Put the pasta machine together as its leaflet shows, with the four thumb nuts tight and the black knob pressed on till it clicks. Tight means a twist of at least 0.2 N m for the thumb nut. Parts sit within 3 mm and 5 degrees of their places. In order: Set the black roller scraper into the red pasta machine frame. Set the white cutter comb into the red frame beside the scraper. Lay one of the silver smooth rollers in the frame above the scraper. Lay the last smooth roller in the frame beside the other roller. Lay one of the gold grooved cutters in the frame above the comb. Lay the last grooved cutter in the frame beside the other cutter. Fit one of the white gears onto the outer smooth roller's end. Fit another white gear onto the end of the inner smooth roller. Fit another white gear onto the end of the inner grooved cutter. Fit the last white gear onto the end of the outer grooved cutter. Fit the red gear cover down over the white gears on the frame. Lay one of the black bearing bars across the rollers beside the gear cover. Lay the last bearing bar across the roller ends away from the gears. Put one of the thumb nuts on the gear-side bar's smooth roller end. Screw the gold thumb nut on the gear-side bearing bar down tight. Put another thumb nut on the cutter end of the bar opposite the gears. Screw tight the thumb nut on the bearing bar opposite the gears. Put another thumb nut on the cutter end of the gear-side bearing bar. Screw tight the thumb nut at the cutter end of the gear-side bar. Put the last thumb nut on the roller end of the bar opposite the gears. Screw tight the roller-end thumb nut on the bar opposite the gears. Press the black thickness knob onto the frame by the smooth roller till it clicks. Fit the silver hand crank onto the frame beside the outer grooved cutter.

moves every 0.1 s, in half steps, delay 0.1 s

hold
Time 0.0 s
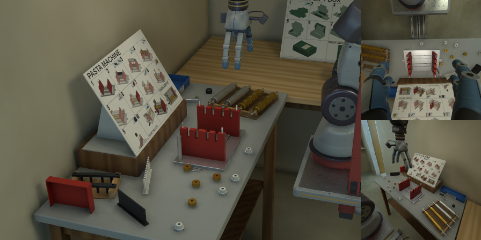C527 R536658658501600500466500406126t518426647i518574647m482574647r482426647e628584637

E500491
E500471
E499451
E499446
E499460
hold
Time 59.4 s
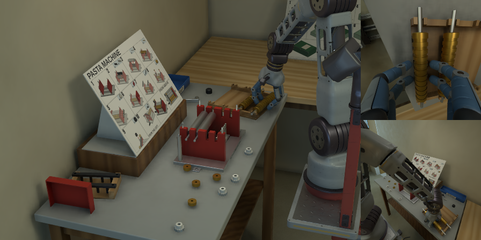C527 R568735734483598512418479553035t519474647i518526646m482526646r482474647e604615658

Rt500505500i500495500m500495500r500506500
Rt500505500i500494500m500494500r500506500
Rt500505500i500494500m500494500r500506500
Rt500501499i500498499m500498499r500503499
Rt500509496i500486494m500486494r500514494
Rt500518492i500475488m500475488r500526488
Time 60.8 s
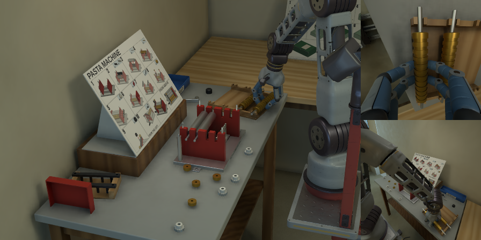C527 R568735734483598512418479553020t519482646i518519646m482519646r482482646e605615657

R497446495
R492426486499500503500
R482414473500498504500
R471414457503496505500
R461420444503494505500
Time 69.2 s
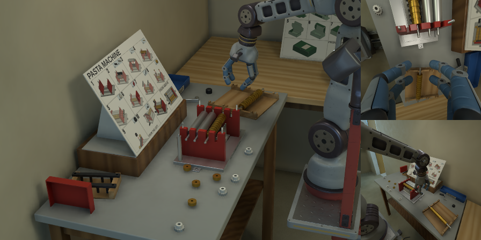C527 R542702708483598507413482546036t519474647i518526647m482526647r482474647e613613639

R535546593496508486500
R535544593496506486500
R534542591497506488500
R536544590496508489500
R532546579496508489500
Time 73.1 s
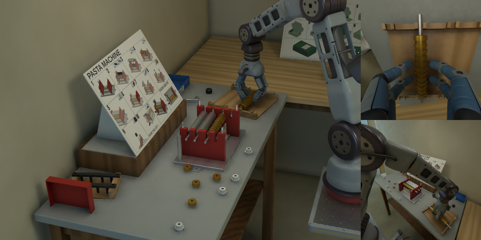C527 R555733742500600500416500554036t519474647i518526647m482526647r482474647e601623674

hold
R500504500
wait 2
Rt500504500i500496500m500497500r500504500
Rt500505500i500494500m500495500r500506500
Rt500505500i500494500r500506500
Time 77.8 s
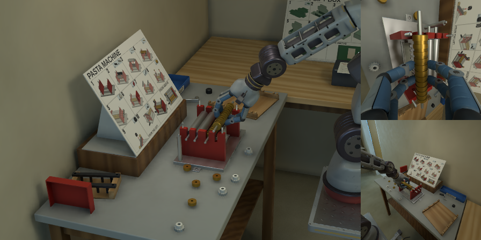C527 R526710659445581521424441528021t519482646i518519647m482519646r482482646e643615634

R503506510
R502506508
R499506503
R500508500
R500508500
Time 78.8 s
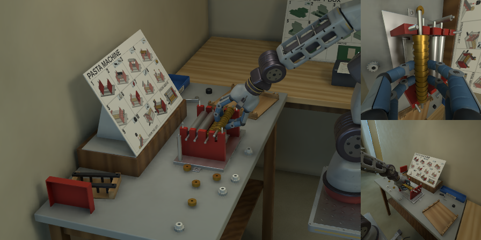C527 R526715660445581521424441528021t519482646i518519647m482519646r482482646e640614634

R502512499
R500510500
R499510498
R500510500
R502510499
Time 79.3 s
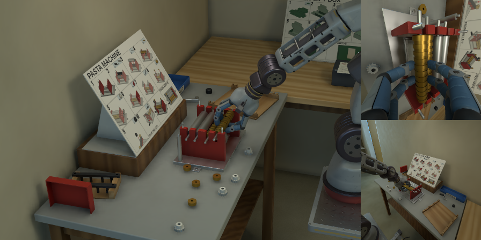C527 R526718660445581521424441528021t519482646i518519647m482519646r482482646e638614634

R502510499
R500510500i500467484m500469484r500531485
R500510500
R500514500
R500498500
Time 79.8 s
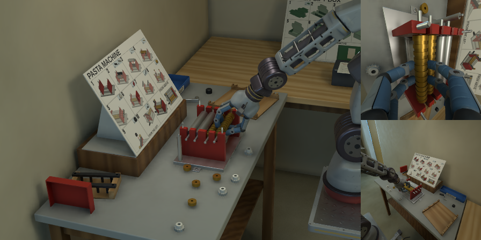C527 R526720660445581521425441528021t519482646i518519646m482519646r482482646e637614634

hold
hold
hold
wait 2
R498500501t500511496i500483494m500483494r500517494
Rt500499500i500499500m500499500r500501500
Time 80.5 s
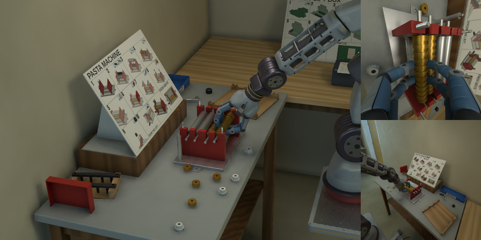C527 R526719660445581521424441528021t519482646i518519646m482519646r482482646e637614634

Ri500501500m500501500r500500499
Rr500501499
Rt500501499i500501500m500501500r500501499
Rt500501499i500502500m500502500
Rt500499499i500505500m500504500r500499499
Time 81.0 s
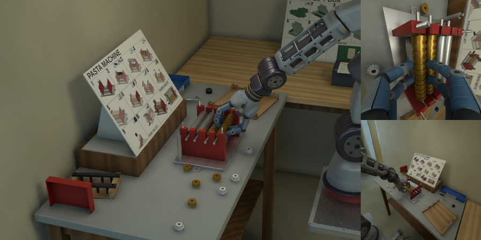C527 R526719660445581521424441528026t519478646i518519646m482520646r482477647e637614634

hold
Ri500505501
Rm500503501r500501500
R505494497i500504501m500502500
R515480494m500501500r500502500
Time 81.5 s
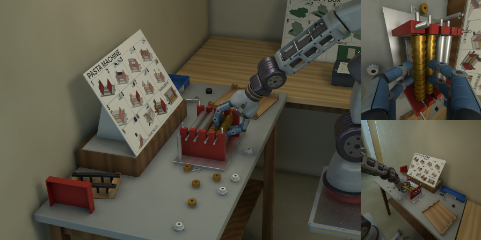C527 R526719660445581521424441528031t519476646i518523646m482524646r482476646e637614634

R526470492496504498500i500501500m500499500r500501500
R532472491485508495500i500499500r500499500
R531484489477512492500t500499501m500500501
R527496491472512491500
R521506492469514490500m500501500r500499500
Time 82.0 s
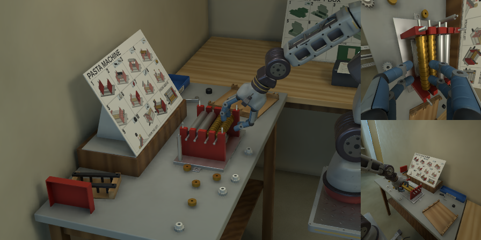C527 R534714657450586513424450541033t519476646i518525646m482524647r482476646e647616632

R519512493469514490500
R518514494469514490500
R518514494469514490500
R516516495469514490500
R516518495469514490500
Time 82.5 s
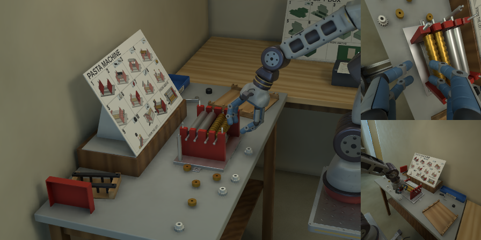C527 R538717655458590496427469560033t519476647i518525646m482524646r482476646e644615630

R518520494469514490500
R518522494470514492500
R516526495472512491500
R514530496474510492500
R512532497481508495500
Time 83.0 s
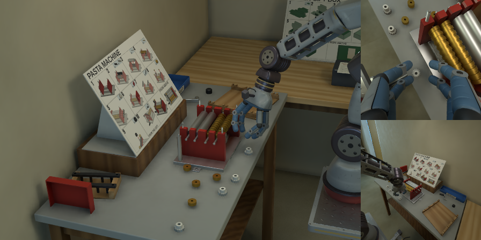C527 R543723653463589474434494575033t519476647i518525646m482524646r482476646e634614631

R508532498489506497500
R503524501
R502512499499500498500
R500502500
hold
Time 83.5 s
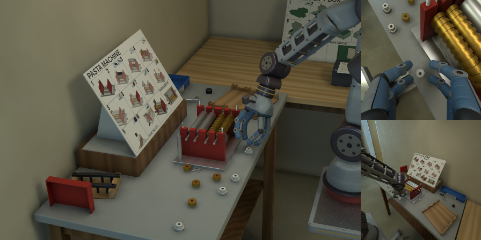C527 R544728653464589471436499577033t519476647i518525646m482524646r482476646e630614633

hold
R498510497t500503500i500497500m500497500r500503500
R498520492498500501500t500503499i500495499m500495499r500505499
R495530491t500510496i500485495m500485495r500515495
R493532492t500501500i500499500m500499500r500501500
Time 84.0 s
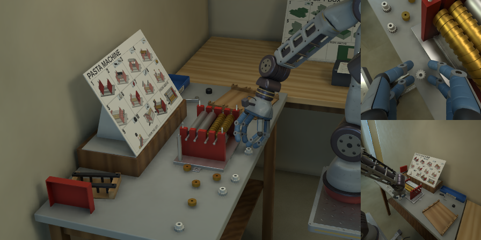C527 R543731652464588470436500577026t519479646i518521646m482521646r482479646e628613634

R494530494t500504500i500495499m500495499r500505499
R497520495t500496503i500506503m500506503r500494503
R498510497t500497501
Rm500505502r500495502
Rm500505501
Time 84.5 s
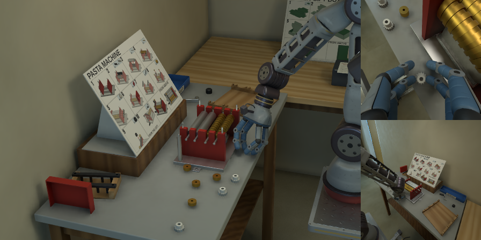C527 R542736650464588470436500577024t519479647i518520647m482519646r482480647e624613637

Ri500501500m500503501r500499500
Rt500501500i500498500m500499500r500503500
R500498500t500505500i500494500m500495500r500506500
Rm500494500
Rt500505501i500494500m500499500r500501500
Rt500505500i500494500r500500499
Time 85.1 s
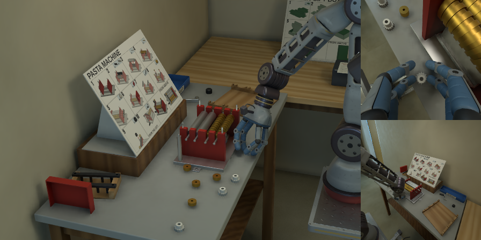C527 R542736650464588470436500577016t519483646i518516647m482520647r482481648e623613637

Rt500505500i500494500m500500499
Rt500506499i500494499
Rt500505500i500494500
Rt500505500i500495500
Rt500504500i500496500
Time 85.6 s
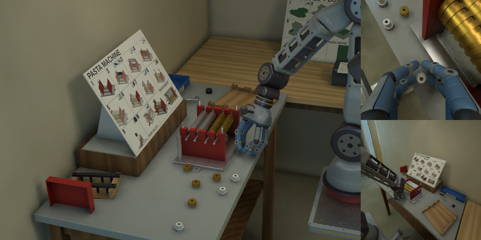C527 R542736650464588470436500577000t519491646i518507647m482521647r482481647e623613637

Rt499502499i500496498m500496499r500504499
Rt499505497i500491495m500490497r500510497
Rm500491497
Ri500491496m500491497r500509497
Rt500505498i500492497
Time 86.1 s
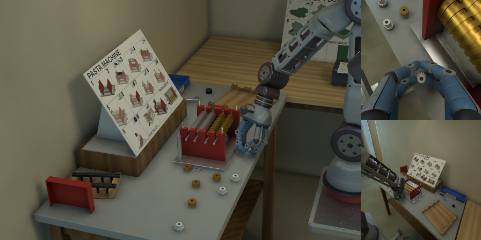C527 R542736650464588470436500577000t518493646i518505646m482516645r482485646e624613637

R498504501t500506498i500491496m500493498r500508498
Rt500507497i500489495m500491497r500509497
Rt500508496i500488494m500490497r500511496
Rt500509496i500487494m500489497r500512496
Rt500509496i500485493m500487496r500513495
R500504500500500500500t500510495i500484492m500486495r500515494
Rt500511495i500483491m500485494r500516494
Rt500512494i500482490m500484493r500517493
Rt500513494i500481490m500482493r500518493
Rt500514493i500480489m500481492r500520492
Ri500479488m500480492r500521491
R500488500499502498500t500515492i500477487m500479491r500522490
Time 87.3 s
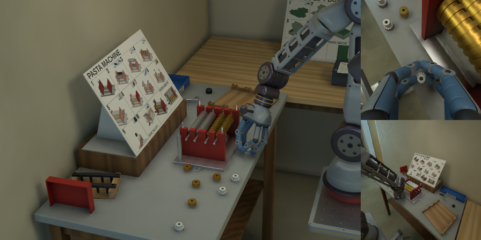C527 R542736651464588470436500577000t518494646i518504646m482516645r482485646e624613637

R498466501497502499500t500516492i500476486m500477490r500523489
R495442507491508496500t500517491i500475485m500476488r500524488
R492430514484516493500t500517490i500474484m500475487r500525487
R490428519478522490500t500518490i500473483m500474487r500526487
R490430522474524487500t500519489i500472482m500472486r500527486
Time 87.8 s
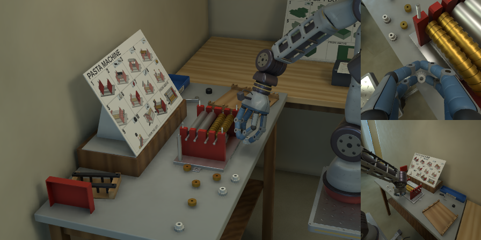C527 R541723652465587466443508581000t518494646i518504646m482516646r482485646e629613634

R490436522473526485500t500520489i500471481m500471485r500529485
R490438522473526485500t500520488i500470480r500529484
R488440523474526487500m500470484
R486442524472526488500
R485448527472526488500
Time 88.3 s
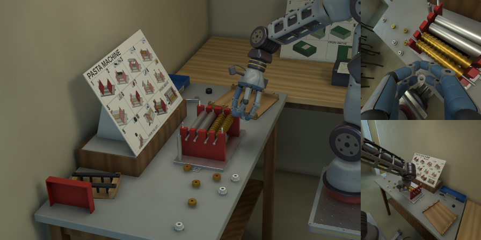C527 R538705659466581453468537587000t518495645i518504646m482516646r482486646e627613635

R485454530473526485500
R484462532473524485500
R483470535474524487500
R481480539474526487500
R480486541474526487500
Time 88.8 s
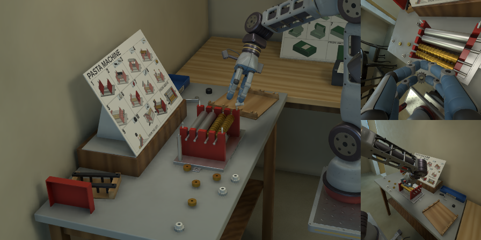C527 R534695667463573443493559580000t518495645i518504646m482516646r482486646e619614642

R478494545472526488500
R475500549472526488500
R473510550474526487500
R473516553474526487500
R474522554473526485500
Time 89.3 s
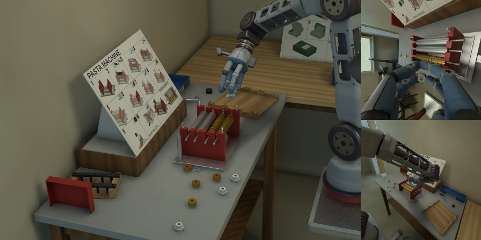C527 R528695678458564436516575565000t518495645i518504646m482516646r482486646e612615652

R473526557473528485500
R472530555474526487500
R472530555474526487500
R473534553474526487500
R474534552474528487500
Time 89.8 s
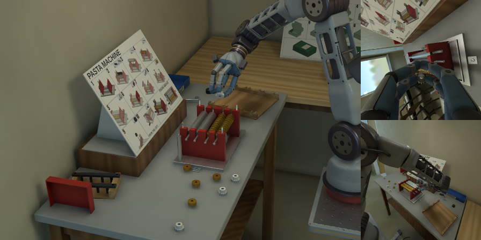C527 R520703694449553432540584536000t518495645i518504646m482516646r482486646e600622670

R476538551474528487500
R477540548474526487500
R477548543474526487500
R479554540476526486500
R480560525480522489500
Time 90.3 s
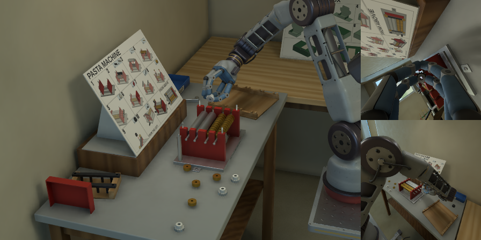C527 R513714706439544434556583505000t518495645i518504646m482516646r482486646e593630684

R480566509484518493500
R484558493491510496500
R490542487
R496520489
hold
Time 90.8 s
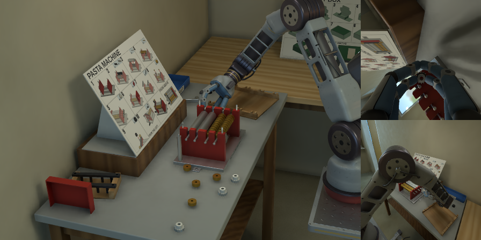C527 R510726706436542436559581494000t518495645i518504646m482516646r482486646e589635689

hold
hold
R503498498496500500500
R504496495492498502500
R506494494490498503500
R506494494489496504500
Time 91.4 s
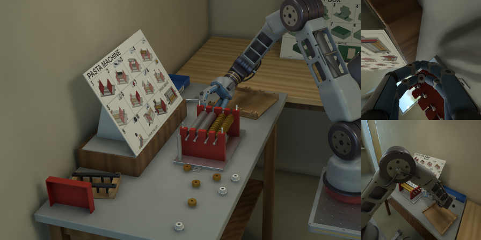C527 R510726705436539434558581491000t518495645i518504646m482516646r482486646e589636690

R506492494489496504500
R506494494489496504500
R506492494489496504500
R505496493490496503500
R504494491491498505500
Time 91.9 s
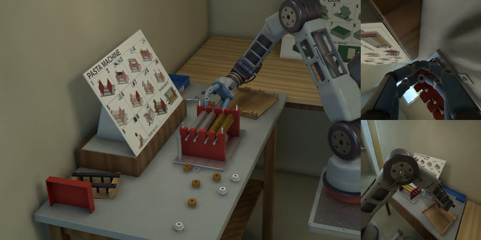C527 R512724703437531429556582486000t518495645i518504646m482516646r482486646e588637692

R504496491493498504500
R501496490494498501500
R498498489
R497500490
R497500490
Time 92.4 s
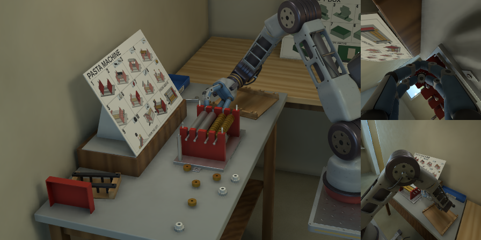C527 R512723701437525426554582482000t518495645i518504646m482516646r482486646e587638693

R496500489
R495500487
R496500489
R496500489
R497500490
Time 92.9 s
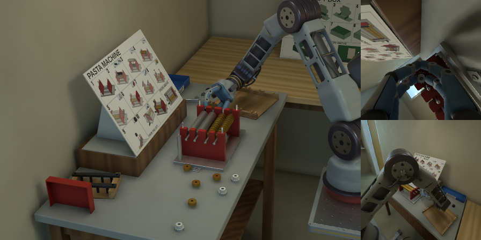C527 R511723698437525426554582482000t518495645i518504646m482516646r482486646e587637691

R496500489
hold
R500500500
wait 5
Ri500471481m500471485
Rt500513492i500479487m500477489r500523489
Rt500498498i500498496m500491496r500508496
Rt500486501i500514500m500503500r500495500
